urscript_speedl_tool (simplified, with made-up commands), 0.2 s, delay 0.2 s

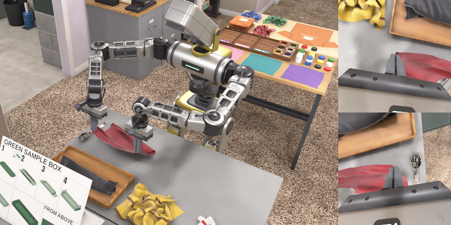R -294 1010 1230, -8 99 -12, -86 -1 51, 2. L -87 1013 1100, -8 99 -13, -86 0 52, 2. Base. Camera 1952, 3 59 80, 100 -5 0

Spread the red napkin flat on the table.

right: speedl(in_tool([0.037, -0.008, -0.135, -0.02, 0.28, -0.01]), a=5)
right: rq_move(255)
left: speedl(in_tool([0.034, -0.022, -0.138, 0.00, 0.29, 0.00]), a=5)
left: rq_move(242)
set_base([0.000, 0.000, 0.00])
